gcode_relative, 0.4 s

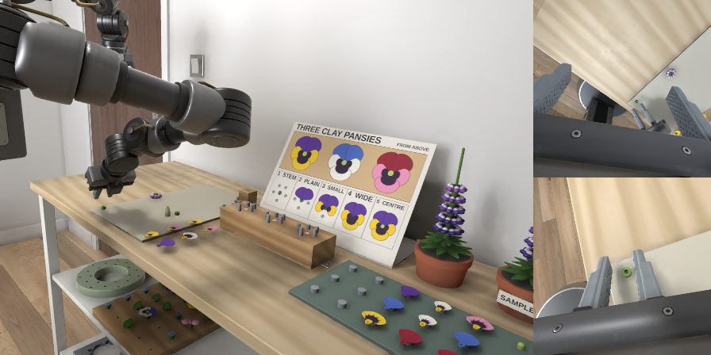R 406 33 55, 19 70 -68, 97 -26 0, 26. L 583 215 316, 0 0 -100, 34 -94 0, 110. Base. Camera -183 -893 399, 81 53 -26, 56 -82 6

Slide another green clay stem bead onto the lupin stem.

T1 G91 G1 X-0.1 Y1.0 Z-1.5
